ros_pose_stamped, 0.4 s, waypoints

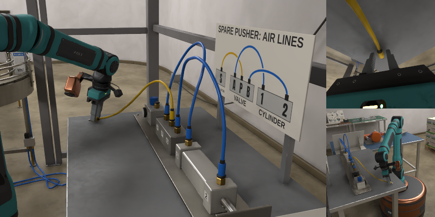R 254 477 24, -23 7 -97, -31 -95 0, 32. Camera 467 -728 452, 4 95 -31, 100 -5 1
pose: {position: {x: 0.2542, y: 0.4772, z: 0.0241}, orientation: {x: -0.980, y: 0.155, z: 0.119, w: 0.018}}
gripper: {position: 0.0316}

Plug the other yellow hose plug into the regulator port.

pose: {position: {x: 0.2528, y: 0.4773, z: 0.0168}, orientation: {x: -0.980, y: 0.156, z: 0.120, w: 0.019}}
